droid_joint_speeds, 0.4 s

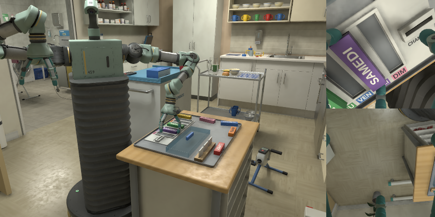R joints 103 53 -71 121 -123 143 107, 374 -253 392, 0 0 -100, 0 100 0, 142, tips 0 -82 147, 71 41 147, -71 41 147. L joints 33 84 -76 134 -145 55 -5, 286 328 41, 21 -23 -95, 60 -74 31, 117, tips 0 66 146, 58 -33 146, -58 -33 146. Torso joints 371. Base. Camera 1453 -160 584, -88 35 -31, 37 93 0

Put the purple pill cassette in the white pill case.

[0.00, 0.00, 0.00, 0.00, 0.00, 0.00, 0.00, 0.00, 0.000, 0.000, 0.000, 0.000, 0.000, 0.000, 0.000, 0.000, 0.000, 0.00, 0.00, 0.00, 0.00, 0.00, 0.00, 0.00, 0.15, 0.000, 0.021, 0.001, 0.019, -0.018, 0.003, -0.019, -0.013, 0.005, 0.000, 0.000, 0.000, 0.000]
